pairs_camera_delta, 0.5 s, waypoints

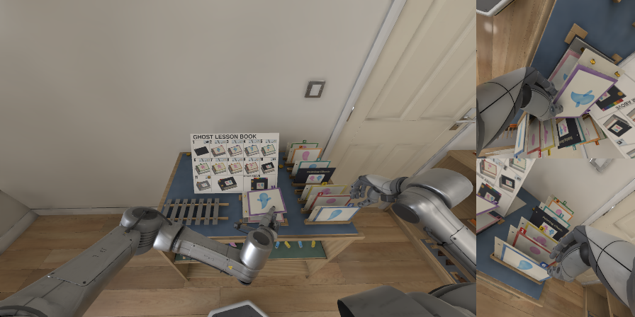R 440 151 581, 0 75 66, -2 -66 75, 18, tips 16 34 134, 25 67 136, 7 68 136, -11 69 131. L 146 219 662, 45 -59 67, -13 -78 -61, 0, tips 17 -42 134, 26 -58 135, 7 -58 135, -11 -47 60. Base. Head -12 41. Camera 1476, 0 -75 -66

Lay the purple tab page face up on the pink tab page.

R: position x=+0 y=+0 z=+0 grip=+1 thumb thumb_x=+0 thumb_y=+0 thumb_z=+0 index index_x=+0 index_y=+0 index_z=+0 middle middle_x=+0 middle_y=+0 middle_z=+0 ring ring_x=+0 ring_y=+0 ring_z=+0 | L: position x=-2 y=+5 z=+5 rotation rx=-0.4 ry=+2.8 rz=-3.1 grip=-1 thumb thumb_x=-6 thumb_y=-16 thumb_z=-6 index index_x=-2 index_y=+9 index_z=-3 middle middle_x=-1 middle_y=+6 middle_z=-3 ring ring_x=+0 ring_y=+0 ring_z=+0 | base forward=+0 left=+0 turn_left=+0.0
